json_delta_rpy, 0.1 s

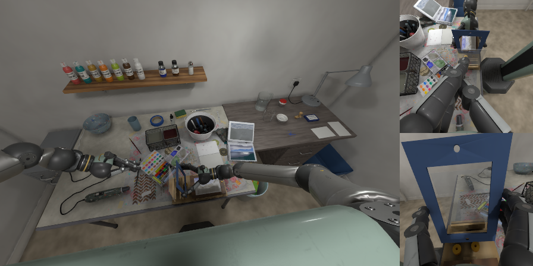R 404 38 161, 3 99 -15, 100 -3 0, 126, tips 0 -79 143, 23 68 147, 0 68 146, -23 68 147. L 411 235 324, 1 -74 -68, -100 4 -6, 0, tips 0 -22 143, 23 -3 154, 0 -32 158, -23 -10 156. Base. Head -9 52. Camera 129 -10 887, 61 -9 -78, -15 -99 0

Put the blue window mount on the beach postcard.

{"right": {"position": {"x": 0.2, "y": -9.6, "z": 0.4}, "rotation": {"roll": -3.9, "pitch": 0.2, "yaw": 0.1}, "grip": 0.91}}
